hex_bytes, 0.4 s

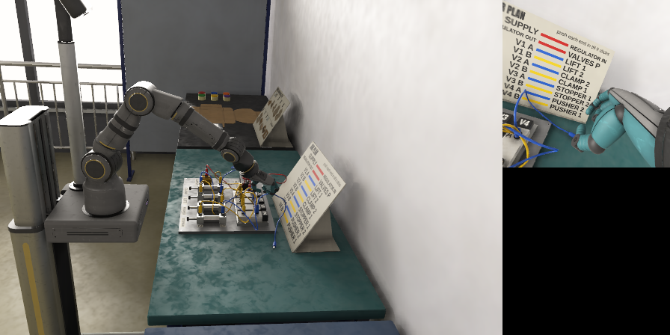R 80 638 1291, 2 94 35, 98 4 -18, 13, tips 14 22 90, 14 57 91, 6 37 62. Base. Camera 832, 2 39 92, 100 -6 0

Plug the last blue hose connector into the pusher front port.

63398EAAD7D24707C1D87800800800800800800800800800800800800
